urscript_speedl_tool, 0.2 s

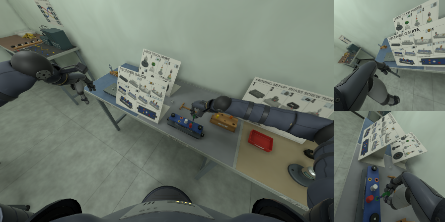R 169 535 417, -3 100 3, -49 -4 87, 7, tips 15 34 124, 24 55 126, 6 56 126, -10 43 56, -22 41 51. L -360 346 391, 0 100 0, 17 0 -99, 73, tips 15 -3 125, 24 -91 126, 6 -91 126, -10 -40 66, -21 -39 59. Base. Head 0 50. Camera 679, 0 77 64, 100 0 0

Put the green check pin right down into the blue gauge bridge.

speedl(in_tool([0.004, 0.003, 0.007, 0.00, 0.00, 0.00]), a=5) # right
rq_move(255) # right
set_thumb([0.000, 0.000, 0.000]) # right
set_index([0.000, 0.000, 0.000]) # right
set_middle([0.000, 0.000, 0.000]) # right
set_ring([0.000, 0.000, 0.000]) # right
set_little([0.000, 0.000, 0.000]) # right
speedl(in_tool([0.000, 0.000, 0.000, 0.00, 0.00, 0.00]), a=5) # left
rq_move(60) # left
set_thumb([0.000, 0.000, 0.000]) # left
set_index([0.000, 0.000, 0.000]) # left
set_middle([0.000, 0.000, 0.000]) # left
set_ring([0.000, 0.000, 0.000]) # left
set_little([0.000, 0.000, 0.000]) # left
set_base([0.000, 0.000, 0.00])
set_head([0.00, 0.00])
